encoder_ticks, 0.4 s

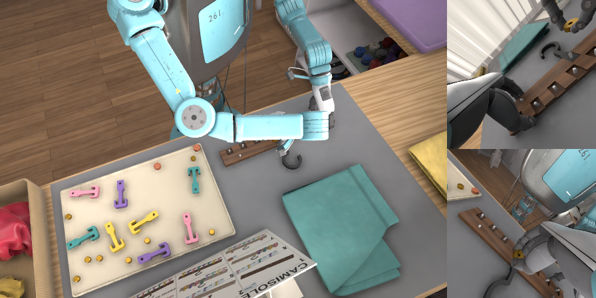R joints 61 19 -62 68 88 -105 -112, 434 -127 68, 0 0 -100, -92 40 0, 16, tips 15 31 124, 24 62 125, 6 62 125. L joints 28 12 -41 96 15 -68 16, 487 43 17, 0 0 -100, -88 48 0, 50, tips 16 -15 124, 21 -79 125, 5 -80 125. Torso joints 321. Base. Camera 651 -587 880, -34 35 -87, 77 63 -5
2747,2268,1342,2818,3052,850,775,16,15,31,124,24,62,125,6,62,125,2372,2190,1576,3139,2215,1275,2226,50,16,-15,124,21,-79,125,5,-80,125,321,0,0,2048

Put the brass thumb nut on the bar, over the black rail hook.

2800,2184,1237,2720,3062,852,650,1,18,56,115,22,49,120,6,52,120,2372,2190,1577,3140,2215,1273,2227,35,19,-49,115,20,-56,120,5,-68,122,320,0,0,2048
